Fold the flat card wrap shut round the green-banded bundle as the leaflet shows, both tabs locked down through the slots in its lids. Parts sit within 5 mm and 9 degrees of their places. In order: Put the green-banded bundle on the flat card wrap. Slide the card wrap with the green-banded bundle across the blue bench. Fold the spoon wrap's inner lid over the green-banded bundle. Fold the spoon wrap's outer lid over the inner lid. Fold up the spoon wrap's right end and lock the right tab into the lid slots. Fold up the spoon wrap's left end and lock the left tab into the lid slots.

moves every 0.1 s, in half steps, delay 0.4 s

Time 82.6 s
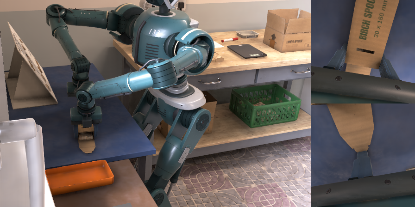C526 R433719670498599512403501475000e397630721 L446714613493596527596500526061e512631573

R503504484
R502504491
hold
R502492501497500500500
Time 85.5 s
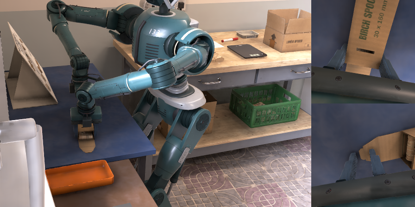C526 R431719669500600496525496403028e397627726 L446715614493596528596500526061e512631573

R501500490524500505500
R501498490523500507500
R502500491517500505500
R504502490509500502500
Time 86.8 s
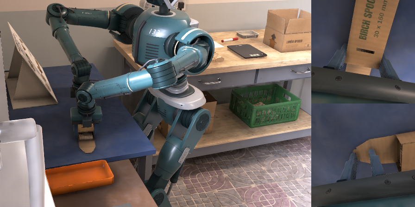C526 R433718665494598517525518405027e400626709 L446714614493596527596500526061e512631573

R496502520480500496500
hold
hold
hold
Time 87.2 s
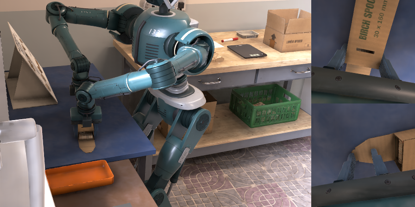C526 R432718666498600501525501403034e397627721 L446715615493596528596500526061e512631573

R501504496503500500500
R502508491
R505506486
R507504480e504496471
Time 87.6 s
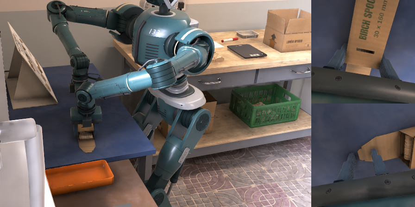C526 R431718669500600492525492404034e396628729 L446715614493596528596500526061e512631573

R506502481e502494480
R503496487496500499500
R502492489
R502490491
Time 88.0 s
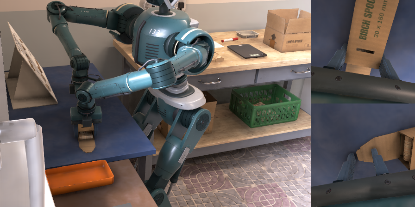C526 R432719668500600493525494403035e397628726 L446715614493596527596500526061e512631573

hold
R501496493
hold
hold
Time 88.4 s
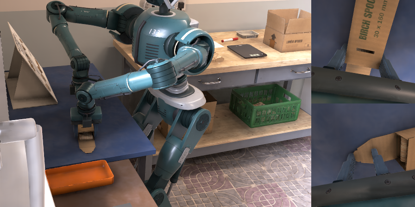C526 R432718666500600494525494403036e397627724 L446715614493596527596500526061e512631573

R501500493504500501492
R501500496511500502486
R501498496517498505500
R500500494522498506493
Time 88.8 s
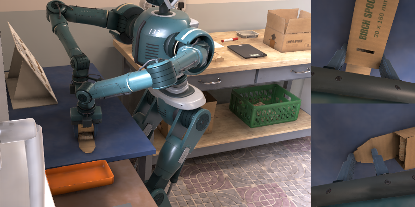C526 R432718666500600493525494403036e397627724 L446714614493596527596500526061e512631573

R501502496526500507500
R501502493526500507500
R502500491517500505500
hold
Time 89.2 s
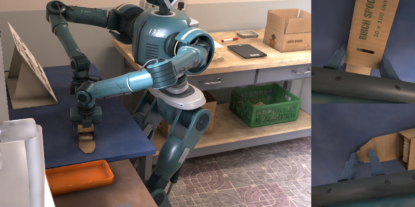C526 R432718667498600502525503403024e398626720 L446714613493596527596500526061e512631573

hold
hold
R501500496490500496500
R502500491481500494500
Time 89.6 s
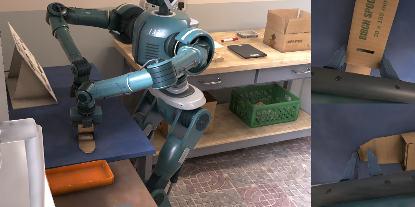C526 R432717666493598521525522406019e400625708 L446714613493596527596500527061e512631573

R502502489476500495500
R502502489476500495500
R502504491483500495500
R501506496487500497500
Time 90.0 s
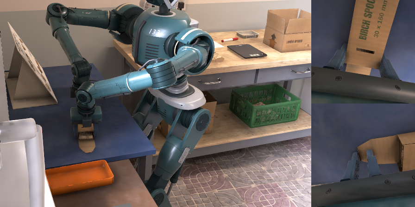C526 R432717666494598519525520405018e400626709 L446715614493596527596500526061e512631573

hold
hold
R500490503
R499478510
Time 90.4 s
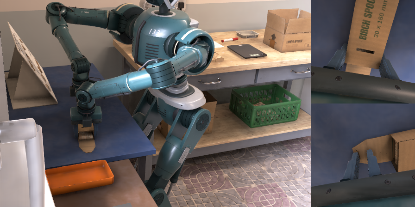C526 R433718664498600503525504403018e398627716 L446715614493596528596500526061e512631573

R490480542e497480543
R482492569500506500482
R485500556500544500500
R494502522500584500500
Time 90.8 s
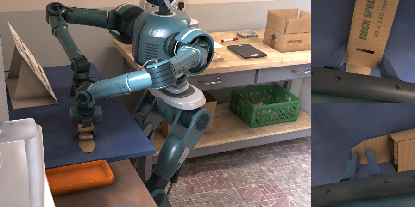C526 R433718664499600500525501403018e398627718 L446715614493596528596500526061e512631573

R500500500500604500500e500510503
R500500500501608498500
R500500500501610498500
R500500500500610500500e500508500
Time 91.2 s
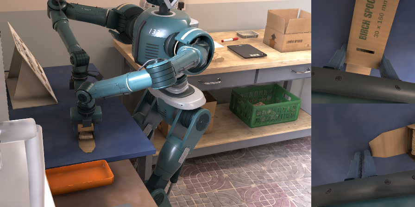C526 R431715674499600500514500401003e397624730 L446715615493596527596500526061e512631573

R500500500502610501500
R500500500500600500500
R500502500500566500500
hold
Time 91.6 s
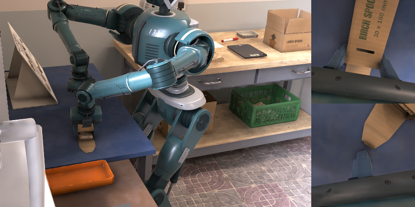C526 R432715673500600501442501419000e397627731 L446715614493596528596500527061e512631573

R500500500500504500500
hold
R500502500
R503516500
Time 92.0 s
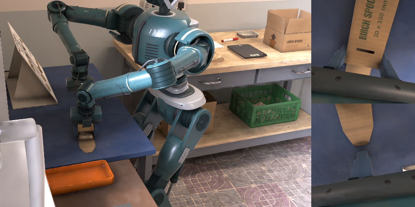C526 R432715672500600501404501473000e396629732 L446715614493596528596500526061e512631573

R504528498
R502524494
R502512489
R503506481e501498477
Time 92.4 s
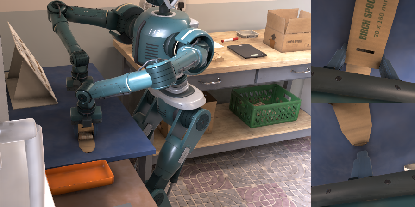C526 R432715672500600501403501474000e396629732 L446715614493596528596500526061e512631573

R504506474
R503504481
R501500487497500500500
R501492490489500498500
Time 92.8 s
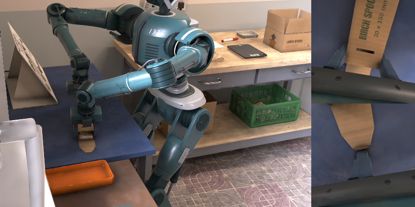C526 R432719671500600502403501474000e396631730 L446715615493596527596500526061e512631573

R502482489480500496500
R503472487471500493500
R505470483467500492500
R505470476464500490500
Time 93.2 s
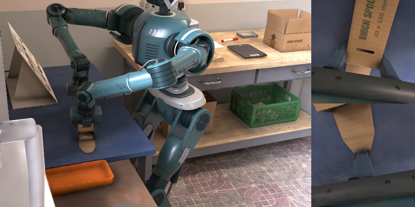C526 R433719668500600502403501474000e396630726 L446715614493596527596500526061e512631573

R505474473467500492500
R503484481478500494500
hold
hold
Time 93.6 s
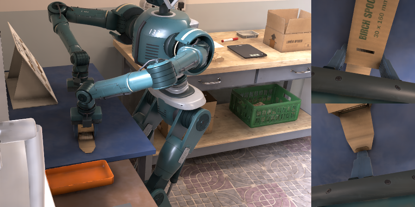C526 R434715666504599485403500475000e396631736 L446714614493596527596500527061e512631573

R500500500
hold
hold
R505490483493500499500
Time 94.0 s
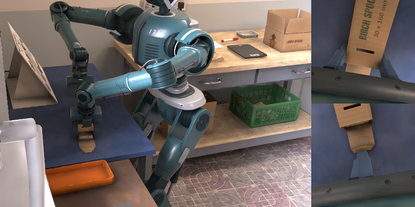C526 R434711663508595470403500474000e397632744 L446715614493596527596500527061e512631573

R509478465484500497500
R511474454484500497500e497490482
R512476452490500496500e496488468
R512478450
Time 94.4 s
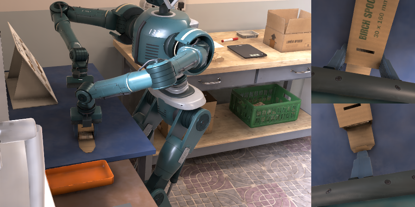C526 R434711663508595470403500474000e397632744 L446715614493596528596500527061e512631573

R514482451
R510490455
R509494460
R509500465
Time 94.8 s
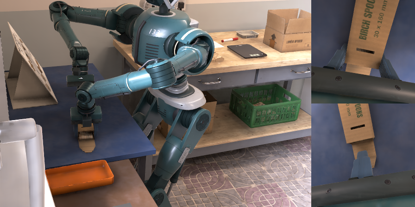C526 R436706654510592461403500475000e397631740 L446715614493596527596500526061e512631573

R509502468
R506502481
R501500493
R500500503
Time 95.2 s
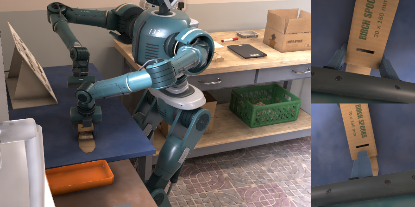C526 R439704645511591461403500474000e396630730 L446715614493596528596500526061e512631573

R498502506
hold
hold
hold
